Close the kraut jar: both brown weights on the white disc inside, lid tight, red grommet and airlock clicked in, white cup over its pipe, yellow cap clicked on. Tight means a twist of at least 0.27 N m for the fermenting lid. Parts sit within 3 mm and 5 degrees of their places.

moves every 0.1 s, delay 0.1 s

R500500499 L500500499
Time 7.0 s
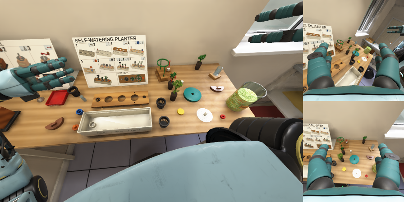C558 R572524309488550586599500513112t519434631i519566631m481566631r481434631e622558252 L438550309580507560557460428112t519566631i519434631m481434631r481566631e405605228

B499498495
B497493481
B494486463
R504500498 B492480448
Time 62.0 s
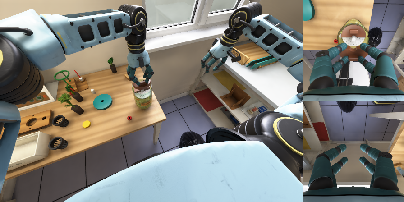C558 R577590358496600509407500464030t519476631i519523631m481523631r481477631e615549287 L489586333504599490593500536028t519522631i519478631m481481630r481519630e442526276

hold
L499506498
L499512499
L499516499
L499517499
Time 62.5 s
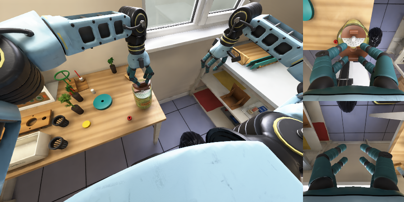C558 R577590358496600509407500464030t519476631i519523631m481523631r481477631e615549287 L489589334504599490593500536028t519522631i519478631m481481630r481519630e442527277

L499517498
L499518498
L499520498
L499520498
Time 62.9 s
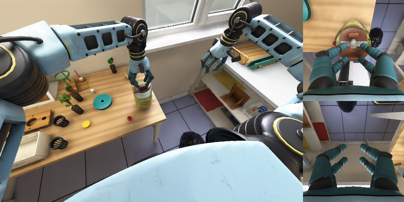C558 R577590358496600509407500464030t519476631i519523631m481523631r481477631e615549287 L489595334504599490593500536028t519522631i519478631m481481630r481519630e441530278

L500519498
L499517498
L499513499
L499510499
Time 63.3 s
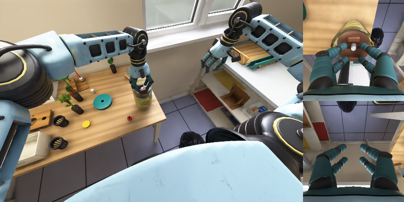C558 R577590358496600509407500464030t519476631i519523631m481523631r481477631e615549287 L489602334504599490593500536028t519522631i519478631m481481630r481519630e441533278

hold
hold
Li500499500
hold
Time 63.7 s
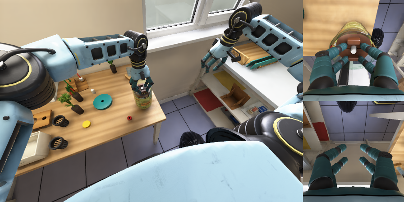C558 R577590359496600509407500464030t519476631i519523631m481523631r481477631e615549287 L489603334504600491593500536028t519522631i519478631m481481630r481519630e441533279

Li500498501
Lt500501501
R493501497499498502500t500488500i500513500m500512500r500487500 Li500499501m500517494r500484494
R483505495498494505500t500476500i500525500m500524500r500476500 L499500498499499500500t500500499i500500499m500501500r500501500
R470510492497487509500t500469500i500535500m500535500r500465500 L499499498t500501500i500499500m500499500
R458515489496480514500t500470500i500529501m500530501r500471501
